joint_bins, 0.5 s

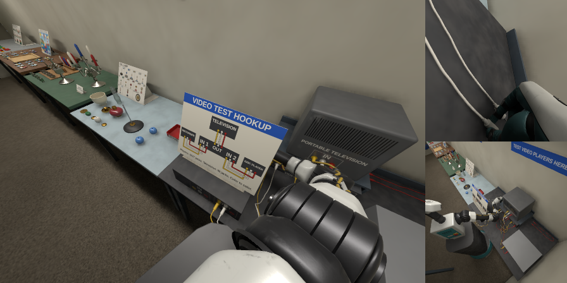R joints -11 56 81 20 -39 26, 380 -663 15, -6 -36 -93, 95 -30 6, 1, tips 14 34 124, 16 54 126, 7 45 63, -10 42 56, -21 41 51. Torso joints 367. Base. Head -38 45. Camera 66 -56 669, 54 -43 -73, -62 -79 1

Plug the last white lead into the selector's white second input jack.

125 133 133 130 126 133 0 127 122 130 127 133 130 128 128 129 128 128 129 128 128 129 128 128 128 128 128 128
